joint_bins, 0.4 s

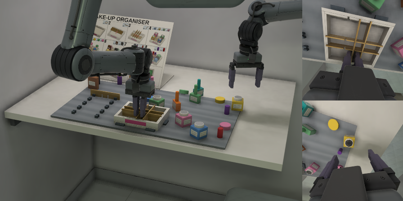R joints 9 59 -44 120 -76 -43 129, 258 -296 126, 0 0 -100, 0 -100 0, 94. L joints -25 19 -39 113 16 -82 -1, 191 114 52, 0 0 -100, -46 -89 0, 14. Torso joints 585. Base. Camera -1319 312 767, 90 -14 -40, -14 -99 3

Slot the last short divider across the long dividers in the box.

128 128 128 128 128 128 128 255 130 128 136 145 141 109 141 39 128 128 128 128
